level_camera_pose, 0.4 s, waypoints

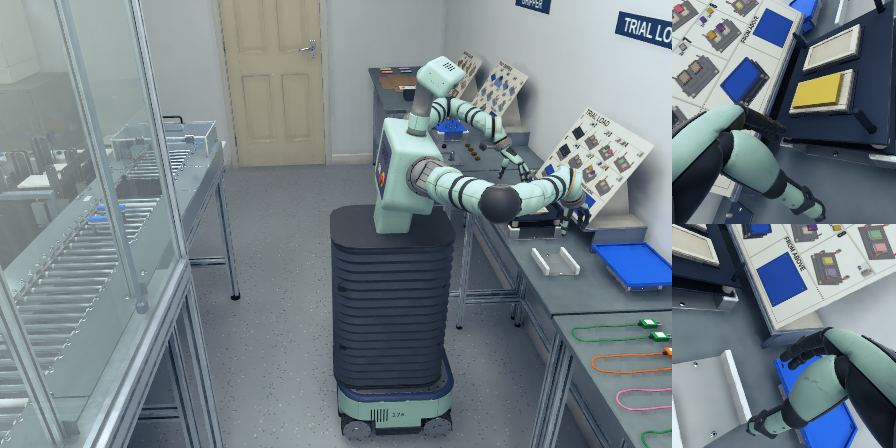R 668 736 1327, 0 100 0, 83 0 55, 66, tips 13 0 105, 18 78 105, 3 78 105. L 626 762 1760, 2 100 -1, -78 2 63, 80, tips 12 7 104, 18 -85 105, 4 -85 105. Base. Camera 877, -1 47 88, 100 3 0
R667684582500600500583500555066t500500500i500500500m500500500 L656691690502600499422502563080t500500500i500500500m500500500 B500500500

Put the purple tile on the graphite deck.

L649702701500600498457502590080m500501500
